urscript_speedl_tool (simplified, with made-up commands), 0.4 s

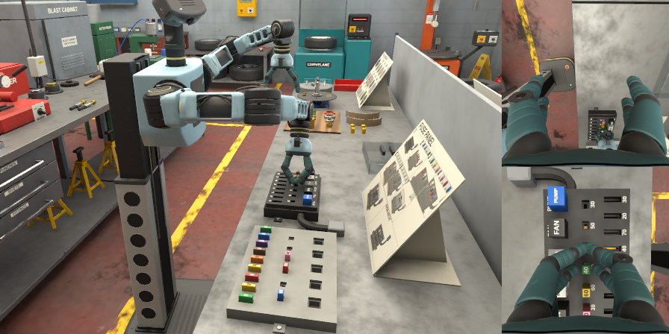R 137 543 1128, -9 90 -42, -98 -1 19, 0, tips 19 -3 130, 19 6 132, -19 18 131, -19 -17 131. L 116 345 1554, 0 100 0, 98 0 -19, 112, tips 19 66 131, 19 -66 131, -19 -66 131, -19 66 131. Base. Camera 1473, 0 40 92, 100 1 0

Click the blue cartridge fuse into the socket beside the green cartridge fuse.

right: speedl(in_tool([0.022, 0.001, -0.033, 0.00, 0.00, 0.00]), a=5)
right: rq_move(255)
right: set_thumb([0.000, 0.000, 0.000])
right: set_index([0.000, 0.000, 0.000])
right: set_middle([0.000, 0.000, 0.000])
right: set_ring([0.000, 0.000, 0.000])
left: speedl(in_tool([0.000, 0.000, 0.000, 0.00, 0.00, 0.00]), a=5)
left: rq_move(0)
left: set_thumb([0.000, 0.000, 0.000])
left: set_index([0.000, 0.000, 0.000])
left: set_middle([0.000, 0.000, 0.000])
left: set_ring([0.000, 0.000, 0.000])
set_base([0.000, 0.000, 0.000])
